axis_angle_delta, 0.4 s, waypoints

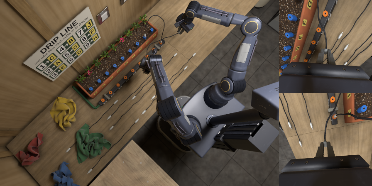R 537 -281 161, 6 9 -99, 99 -9 5, 11. L 524 74 140, 21 6 -98, -90 -37 -22, 10. Base. Camera 275 393 1307, 14 -15 -98, -72 -69 0

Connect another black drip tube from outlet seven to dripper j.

right position: 2.2 -1.0 5.0; rotation: 0.98 -0.13 -0.12 21.7; gripper: 0.0
left position: 1.0 -4.9 3.9; rotation: -0.74 -0.47 0.47 23.5; gripper: 0.0
base: 0.0 0.0 0.0
